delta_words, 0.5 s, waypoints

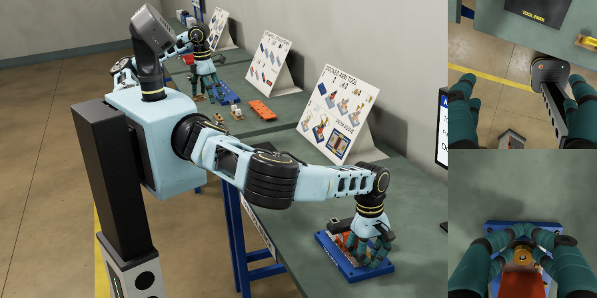R 265 760 985, 0 100 0, -96 0 -29, 0, tips 19 -3 130, 19 6 131, -19 19 130, -19 -18 130. L -121 525 1700, 0 100 0, 52 0 -85, 112, tips 19 66 131, 19 -66 131, -19 -66 131, -19 66 131. Base. Camera 807, -5 40 92, 99 12 0

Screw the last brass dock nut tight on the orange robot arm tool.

R left 4 away 2 cw 7t500523485i500464471m500464479r500536479 L down 1 away 1 tipaway 0 B500500500
